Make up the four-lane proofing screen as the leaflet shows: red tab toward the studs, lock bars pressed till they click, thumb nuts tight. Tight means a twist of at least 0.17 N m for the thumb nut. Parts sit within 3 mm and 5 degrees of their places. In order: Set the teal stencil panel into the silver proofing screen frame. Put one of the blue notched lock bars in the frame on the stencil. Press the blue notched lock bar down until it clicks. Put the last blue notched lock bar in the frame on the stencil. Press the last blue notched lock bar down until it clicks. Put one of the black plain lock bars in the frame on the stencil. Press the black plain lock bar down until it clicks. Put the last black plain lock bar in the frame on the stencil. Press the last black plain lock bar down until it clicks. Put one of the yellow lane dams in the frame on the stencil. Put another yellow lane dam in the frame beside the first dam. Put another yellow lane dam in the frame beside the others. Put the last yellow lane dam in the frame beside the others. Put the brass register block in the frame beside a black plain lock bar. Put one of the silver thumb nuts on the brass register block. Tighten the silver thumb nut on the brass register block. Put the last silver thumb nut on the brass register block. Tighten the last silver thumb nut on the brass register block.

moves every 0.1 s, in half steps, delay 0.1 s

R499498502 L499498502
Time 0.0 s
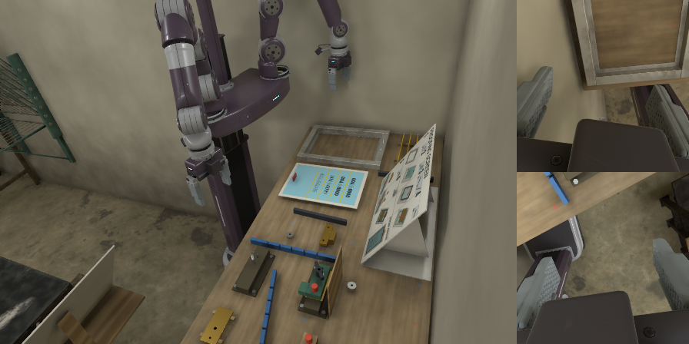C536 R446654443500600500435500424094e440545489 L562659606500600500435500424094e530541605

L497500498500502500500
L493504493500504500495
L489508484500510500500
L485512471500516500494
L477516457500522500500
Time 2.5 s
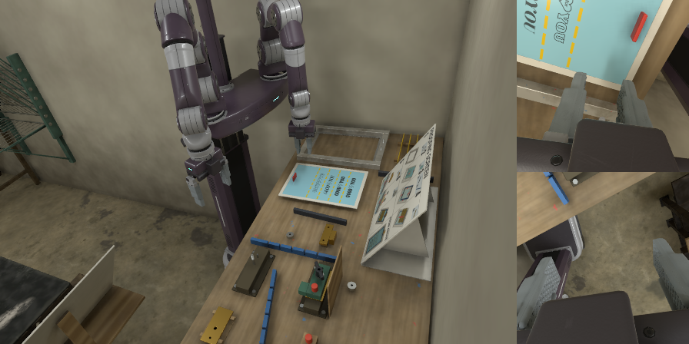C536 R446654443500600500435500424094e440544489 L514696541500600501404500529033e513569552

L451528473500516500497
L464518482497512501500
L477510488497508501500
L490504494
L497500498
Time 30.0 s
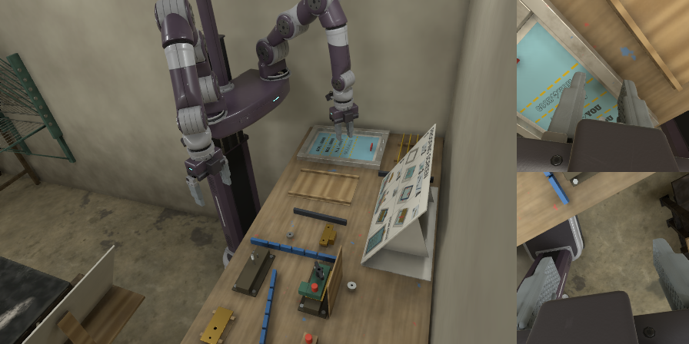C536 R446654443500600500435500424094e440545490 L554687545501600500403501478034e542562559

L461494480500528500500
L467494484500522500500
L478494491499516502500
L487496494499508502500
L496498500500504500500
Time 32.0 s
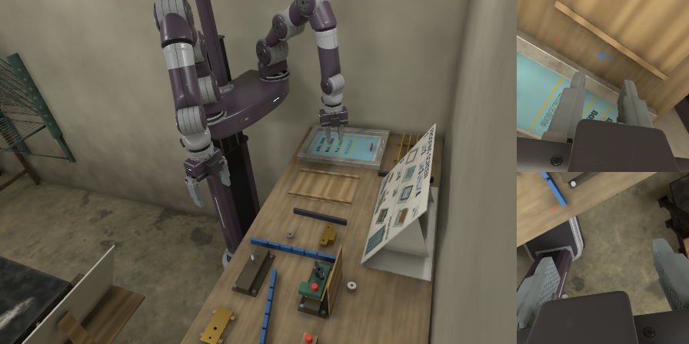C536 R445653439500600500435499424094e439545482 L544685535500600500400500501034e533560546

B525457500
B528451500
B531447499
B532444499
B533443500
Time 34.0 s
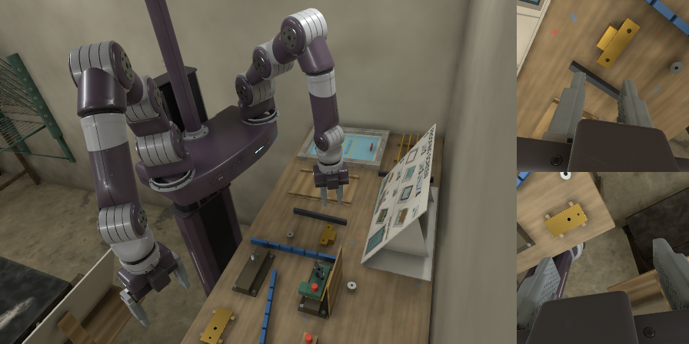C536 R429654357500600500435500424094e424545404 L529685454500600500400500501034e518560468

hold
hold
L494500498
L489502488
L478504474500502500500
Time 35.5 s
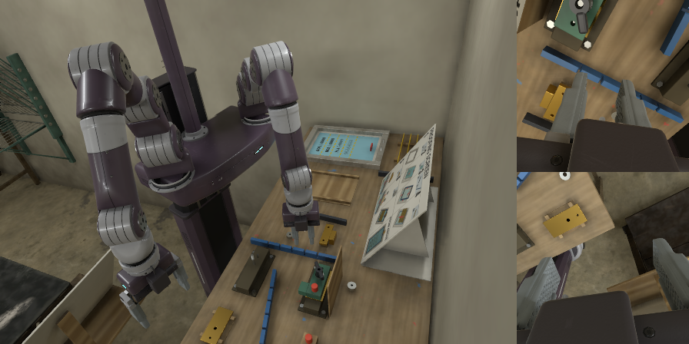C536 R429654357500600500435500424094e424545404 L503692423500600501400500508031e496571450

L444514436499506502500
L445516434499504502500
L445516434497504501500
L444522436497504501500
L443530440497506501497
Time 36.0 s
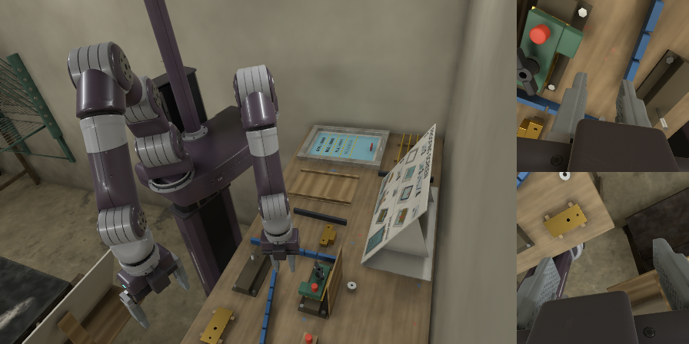C536 R429654357500600500435500424094e424545404 L488696404501600501401500513031e485581443

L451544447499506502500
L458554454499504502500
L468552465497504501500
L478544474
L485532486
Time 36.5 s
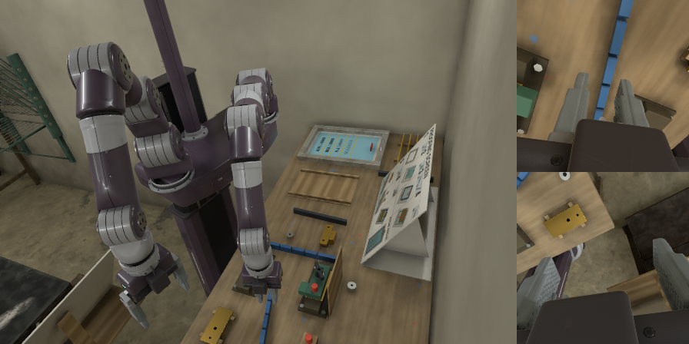C536 R429654357500600500435500424094e424545404 L475709390501600501401500517028e477601438

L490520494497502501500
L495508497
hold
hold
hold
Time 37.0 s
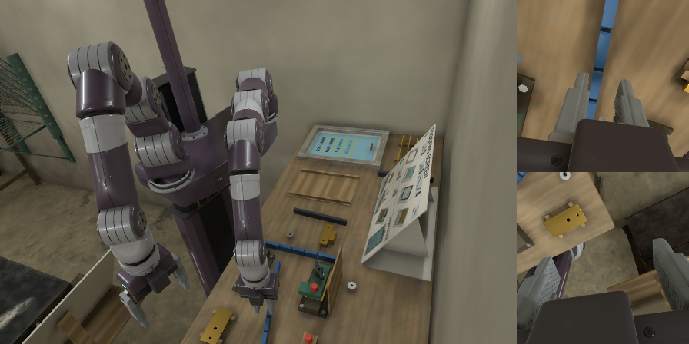C536 R429654357500600500435500424094e424545404 L473714387500600500402500518028e476608438

hold
L503498507
L504498512
L505500522
L510500530
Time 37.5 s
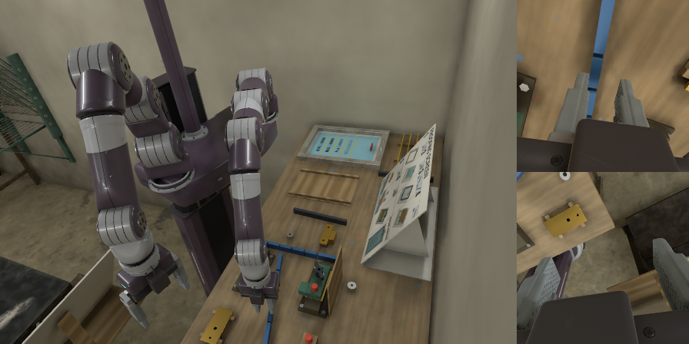C536 R429654357500600500435500424094e424545404 L473714388500600500402500518028e476607438

L513498539
L516500546
L516510546
L512520541502500501497
L507526526
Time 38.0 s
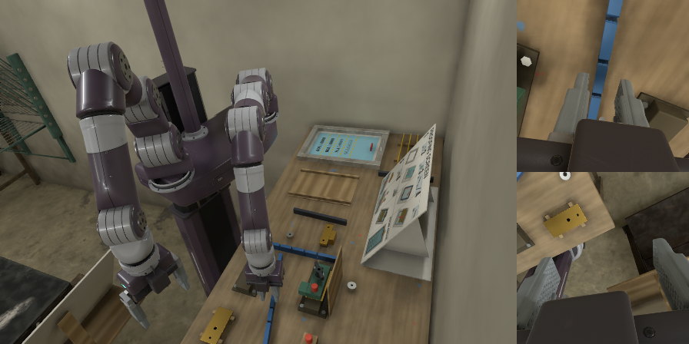C536 R429654357500600500435500424094e424545404 L477715398500600500402500518028e478600438

L502526511
L501518503
L499510502
L499504502
hold
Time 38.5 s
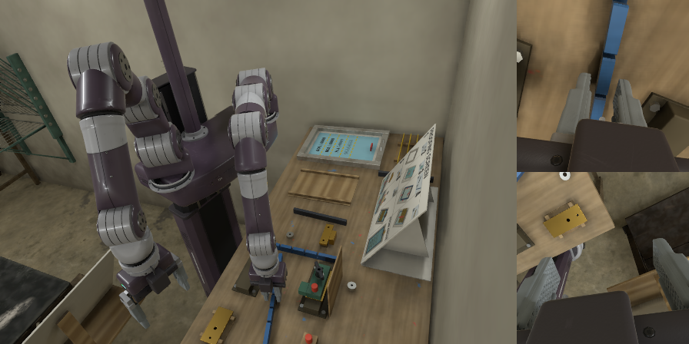C536 R429654357500600500435500424094e424545404 L478721401500600501402500518025e479605438

hold
L501498503497500501475
hold
L498498503500500500500
L499498502
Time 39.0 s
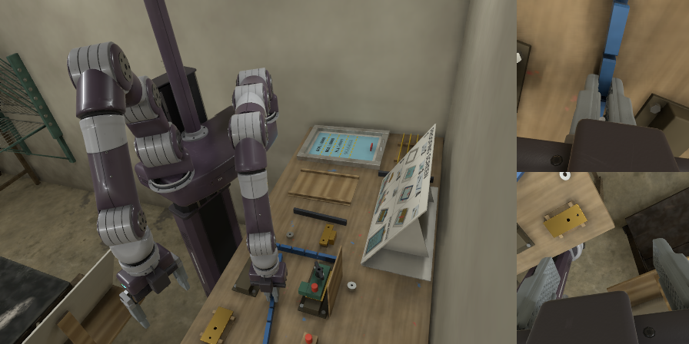C536 R429654357500600500435500424094e424545404 L478721401500600500402500518010e479604438

hold
L501498503
hold
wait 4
Re499500497 Le500506507
hold
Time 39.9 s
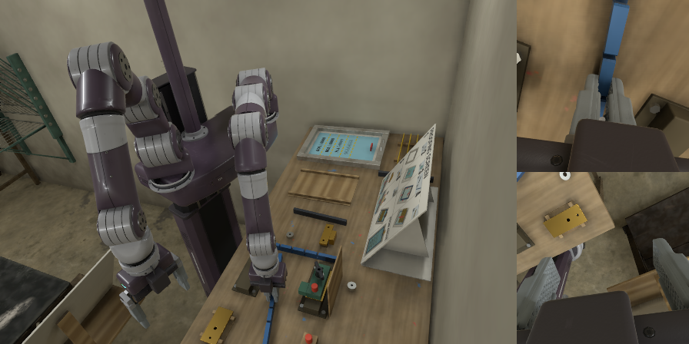C536 R429654357500600500435500424094e424545404 L478721401500600500402500518011e479605438

Re499500497 Le500510514
hold
Re499498497 L500492504e499504513
L500484504
L500466504
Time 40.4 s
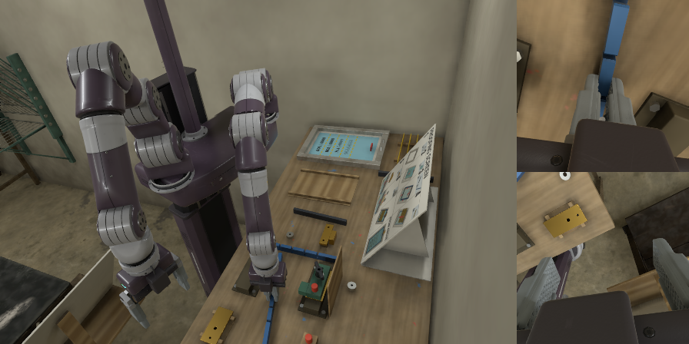C536 R429654357500600500435500424094e424544404 L478720401500600500402500518011e479606441

L500448504
L507428511500498500500
L514416526503496499500
L527430548503494499500
L540456571503492499500
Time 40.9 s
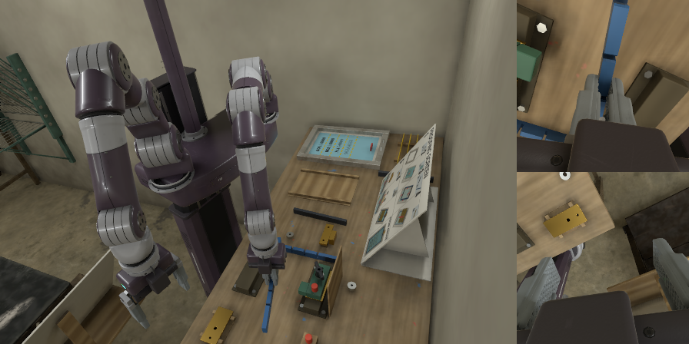C536 R429654357500600500435500424094e424544404 L480704405500600500401500516011e480591444

L550476586500490500500
L553488593500490500500
L553496593503490499500
L551498591503490499500
L549498590503488499500
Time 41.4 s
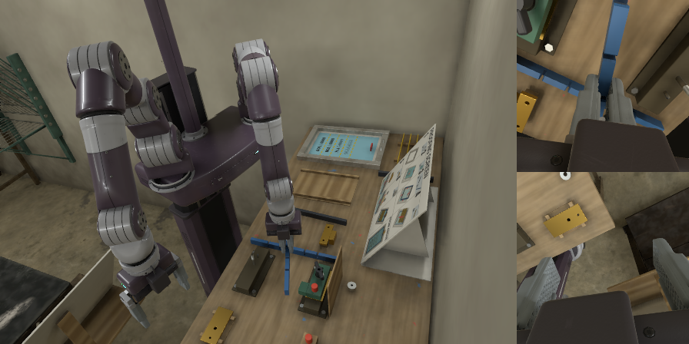C536 R429654357500600500435500424094e424544403 L493700427499600500400499507011e489578452

L550500589501484498500
L553500588501480498500
Re500498500 L556500590501478498500e553492540
Re501498498 L559500590503474499500e551496554
L558498589502468501500e555498556
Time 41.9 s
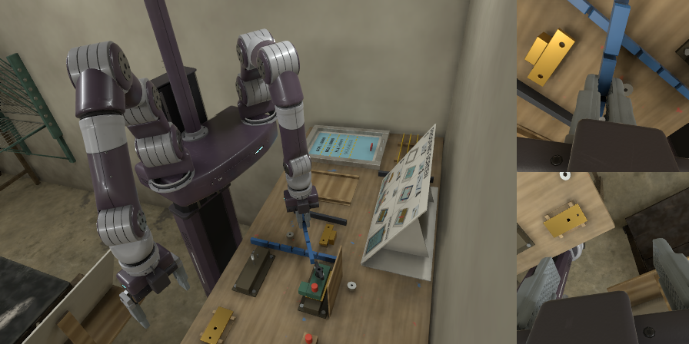C536 R429654357500600500435500424094e424544403 L508700451500600500400500491012e502574461

Re499504502 L559498587500464500500e557494555
Re501502503 L560496585500466500500e555496563
Re500498500 L558496584502466501500e547500575
Re501496498 L556498583502464501500e542502579
L555500585500466500500e541502581
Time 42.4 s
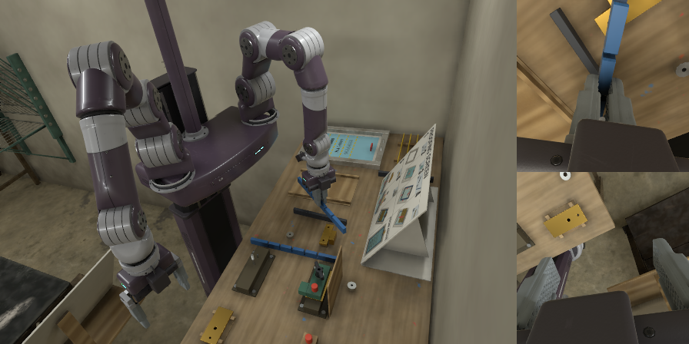C536 R429654357500600500435500424094e424544403 L523700474500600500409500459011e517573477

Re500500500 L556498587500466500500e536502585
L555498589500470500500
L554498591501474498500
L547498594503476499500
L539496598503480499500
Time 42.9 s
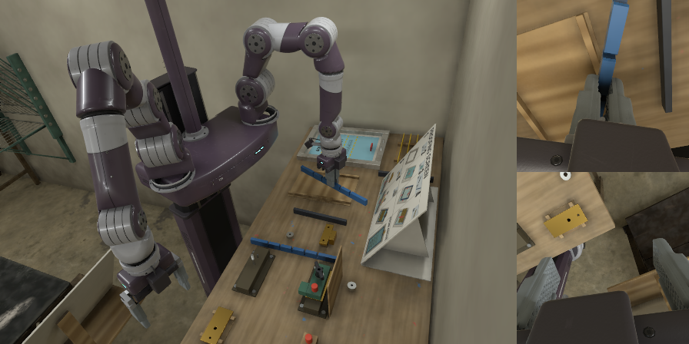C536 R429654357500600500435500424094e424544403 L537701498500600500423500436011e530574498

L536498601503482499500
L534500600503484499500e506506580
Re500498496 L531500600503484499500e510506577
L533502601504486500500e508506576
Re500500500 L533502601504486500500e508508574
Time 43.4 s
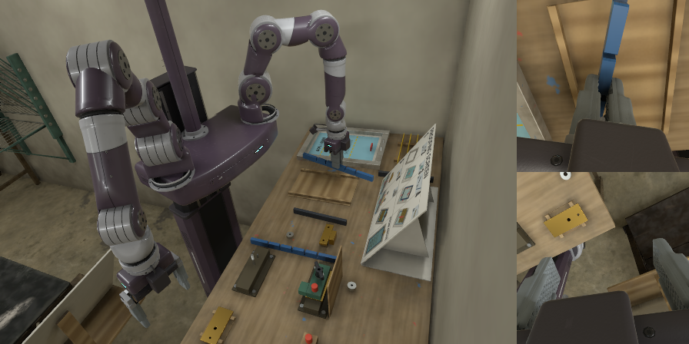C536 R429654357500600500435500424094e424544403 L545702524499600500435500424011e535575521

Re499508509 L531500600504484498500
L531502600504484498500
Re500500504 L530502602503486499500e513508572
L530500602503486499500e512510571
Re501500498 L530504602503486499500e503514566
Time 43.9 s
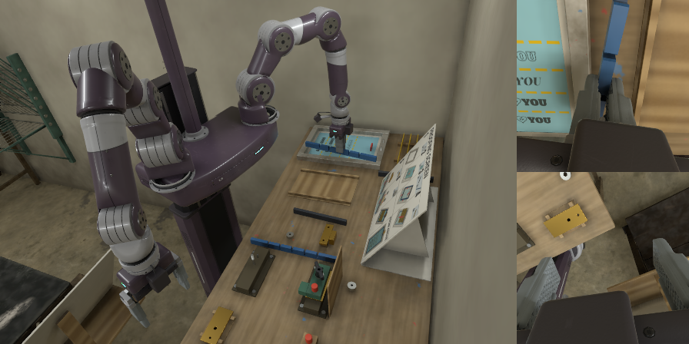C536 R429653357500600500435500424094e424545404 L553703551500600502446501416011e539577542

L530504602504486500500
L528504601504488500500
L530502602504490498500
L531504600504492498500
L532502599504494500500
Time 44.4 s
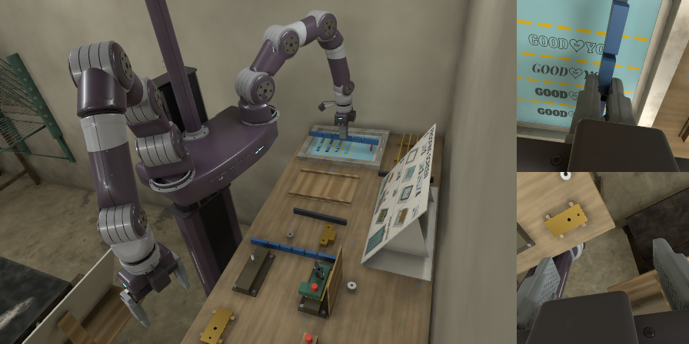C536 R429653357500600500435500424094e424545404 L561705578500600504455503411011e539583558

L533502597504494500500
L533504597
L533508597503496499500
L528516579
L521526556503498499500
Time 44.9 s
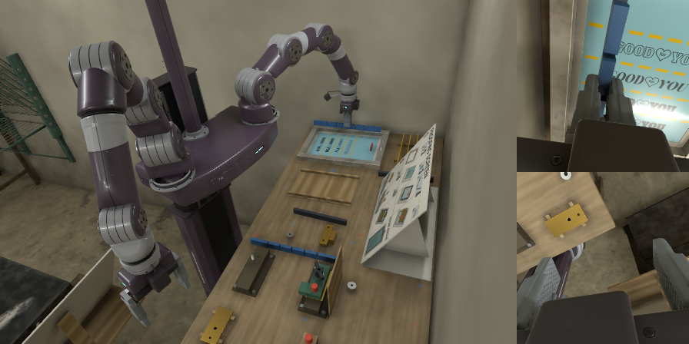C536 R429653358500600500435500424094e424545403 L570707604498600505459504409011e537595569

L514526530
L505522510
L499512502
L498502499
hold
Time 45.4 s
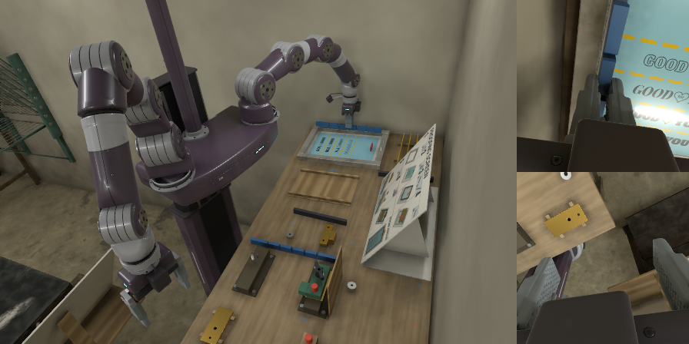C536 R429653358500600500435500424094e424545403 L572713609499600506460505409011e538606572

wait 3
L498498499
L498498496
L498496496
hold
hold
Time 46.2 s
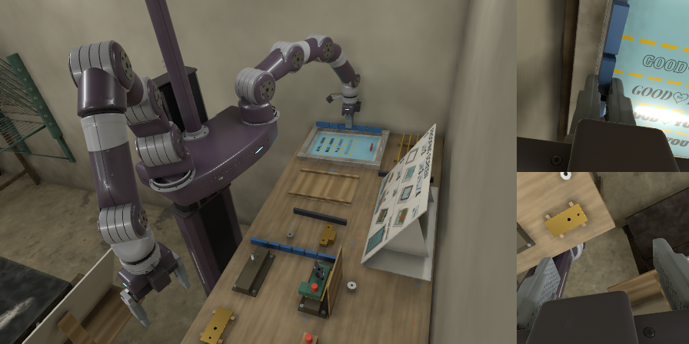C536 R429653358500600500435500424094e424545404 L572712609499600506460505409011e538606572

hold
L498500499
L500502500
L502506501
L500506500501498498500
L500504500
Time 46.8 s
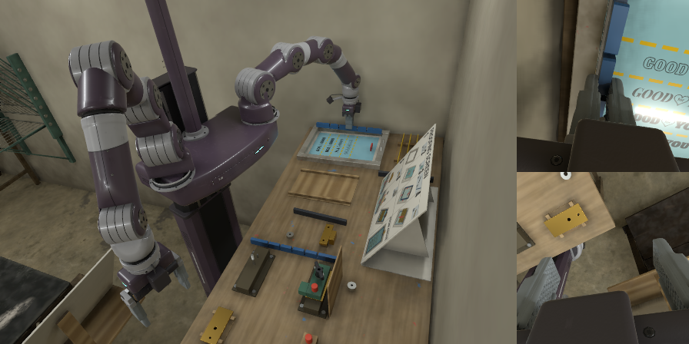C536 R429653358500600500435500424094e424545404 L573714609499600506460505408011e538607572

L498504499
L498504499
L498502499
L501498498
hold
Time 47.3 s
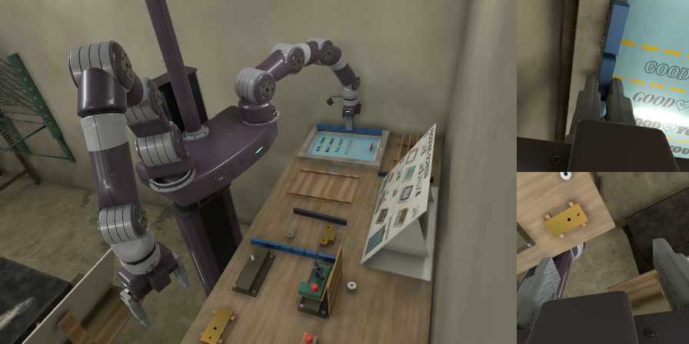C536 R429653358500600500435500424094e424545404 L573715609499600506461505408011e538609572

L501496498
L501498498
L501498498
L501496498
L501496498
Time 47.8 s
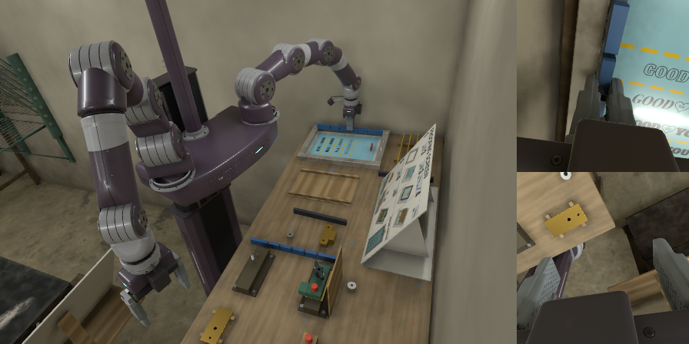C536 R429653358500600500435500424094e424545404 L574715609499600506461505408011e538609572

L501496498
L503498499
hold
L501498498
hold
L499498497500500500500
hold
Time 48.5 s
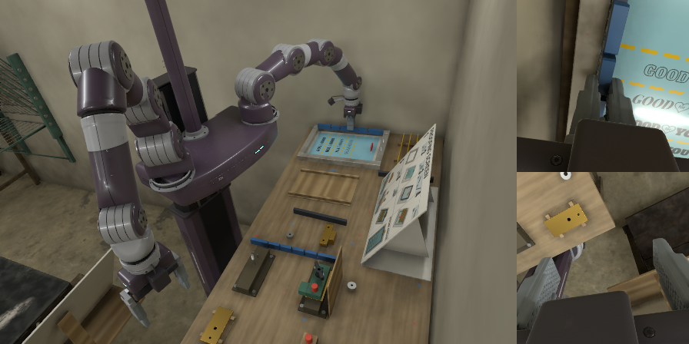C536 R429653358500600500435500424094e424545404 L574715609499600506460505408011e539609571

L498500499
L498502499499500497500
L498502499
L498502499499500497500
L498502499499500497500
L498504499499500497500
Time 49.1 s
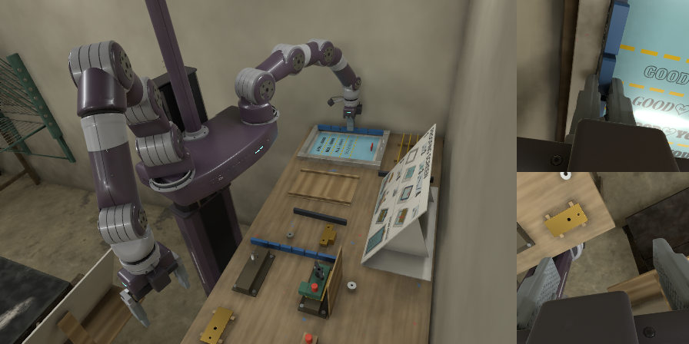C536 R429653358500600500435500424094e424545404 L574716608501600506460505408011e538609572

L497502501498500499500
L499500502
L499500502497500501500
hold
L500500500
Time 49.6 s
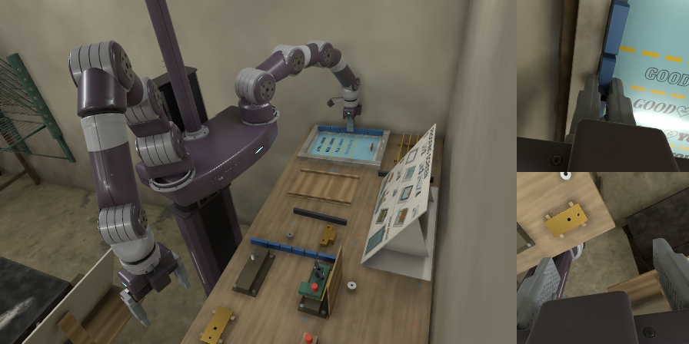C536 R429653358500600500435500424094e424545404 L574717609501600504460504408011e538611572

L500502500500500500500
L499502502
hold
L499500502
hold
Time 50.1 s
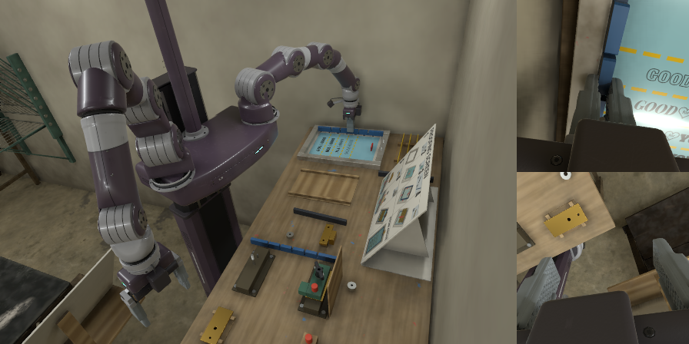C536 R429653358500600500435500424094e424545404 L574718609501600503460503408011e538613573

L500500500
L500498500500498500500
hold
hold
L497498501
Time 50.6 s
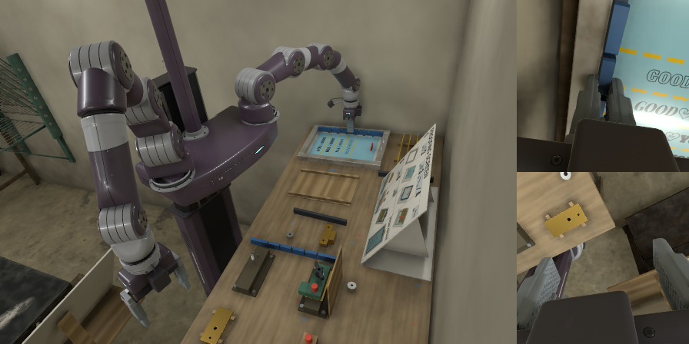C536 R429653358500600500435500424094e424545404 L574719609501600503460503408011e538613573

L497500501500498500514
L497500501500498500506
hold
hold
hold
hold
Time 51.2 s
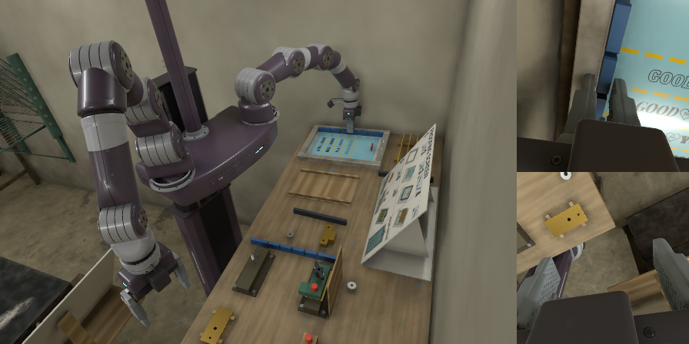C536 R429653358500600500435500424094e424545404 L574719609501600503461503408017e538614573

L498490499
L498484499500502500492
L496486500
L494492498500502500491
L492496497497502501500
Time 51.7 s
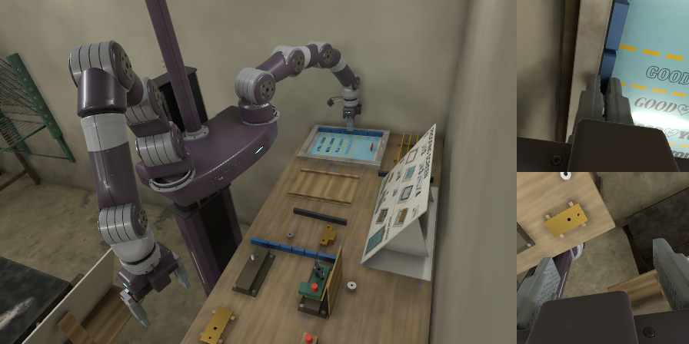C536 R429653358500600500435500424094e424545404 L574717609501600503460503408007e537611573

L494496498
hold
hold
hold
L497500501
L496504500
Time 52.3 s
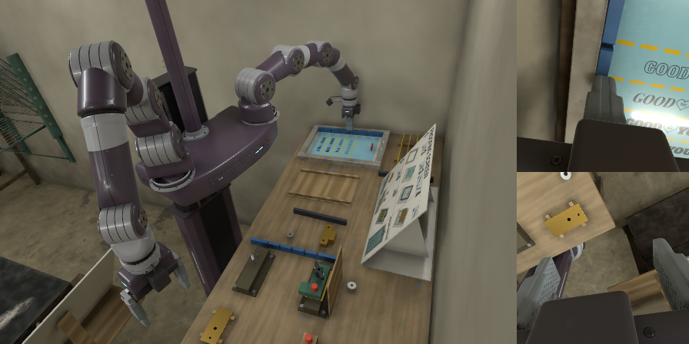C536 R429653358500600500435500424094e424545404 L573717609501600502459502409000e537611573

L497504498
L498504499
L498504499
hold
L498504499
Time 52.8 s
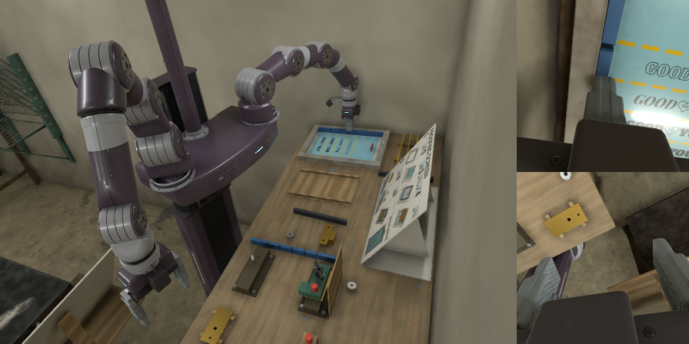C536 R429653358500600500435500424094e424545404 L573718609501600502459502409000e537612573

L497506498
L497508498
L497510498
L497512498
L497514498
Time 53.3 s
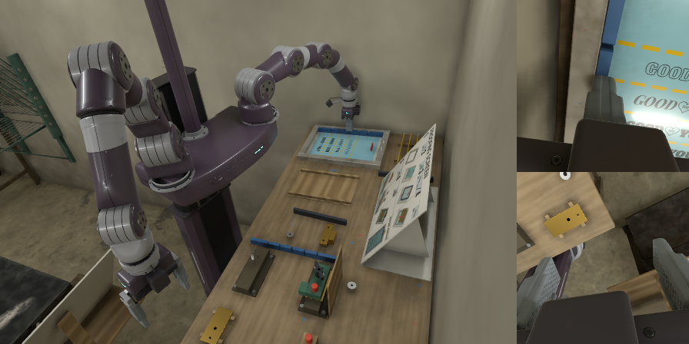C536 R429654357500600500435500424094e424545403 L573718609501600502459502409000e537612573

L497516498
L498518496
L498520496
L499522497
L498524499
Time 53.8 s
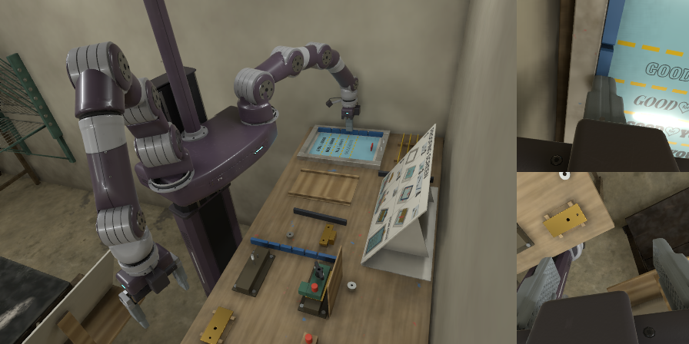C536 R429654357500600500435500424094e424545403 L573718609501600502459503409000e537613573

L498526499
L503502502500500500500
hold
hold
hold
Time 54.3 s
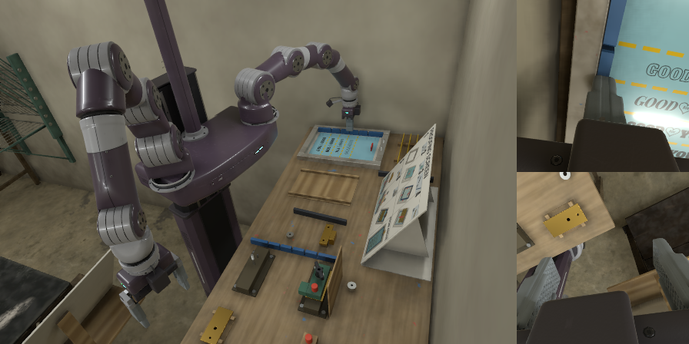C536 R429654358500600500435500424094e424545404 L573718609501600502459503409000e537612573

hold
hold
L498494499500500500514
L498484496499500502509
L495464490497500501500
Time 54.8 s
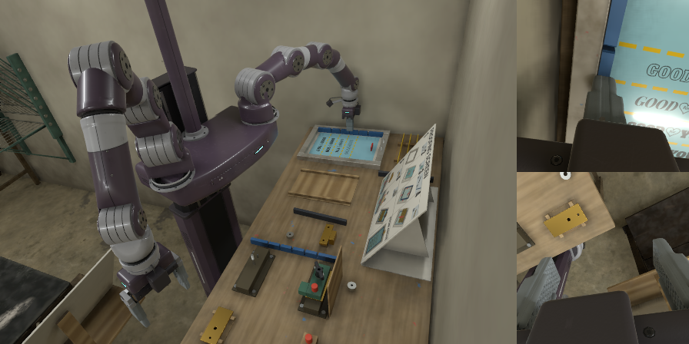C536 R429653358500600500435500424094e424545404 L573718609501600502459502409000e537612573

L491450480497498501503
L483452452
L475462423497500501504
L472474409
L472484402499500502503
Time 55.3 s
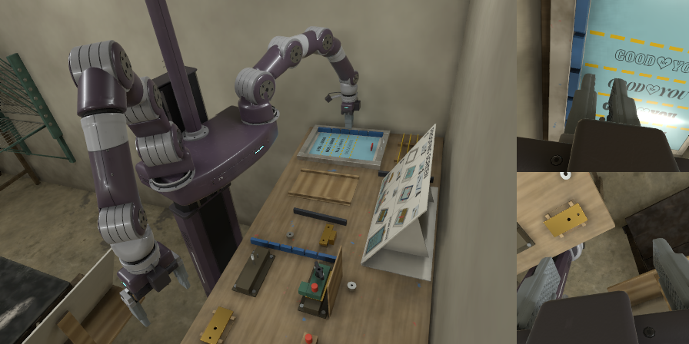C536 R429653358500600500435500424094e424545404 L570708599501600501460501408016e537596569

L473490400
L472492402497500501503
L471492404
L472492406499500502503
L473492405499500502500
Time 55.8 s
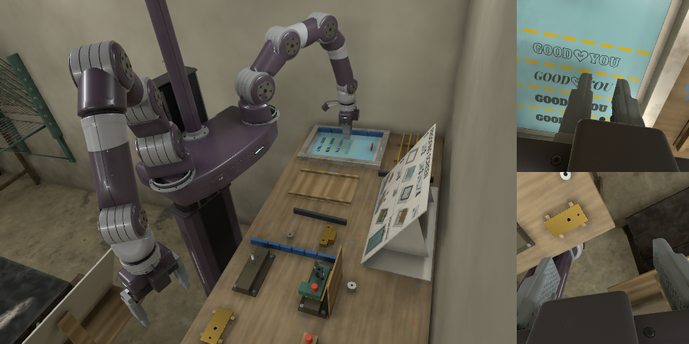C536 R429653358500600500435500424094e424545404 L564705573501600501460501409022e540584557

L472494402
L473494400
L473494400
L472496402
L470498405497500501503
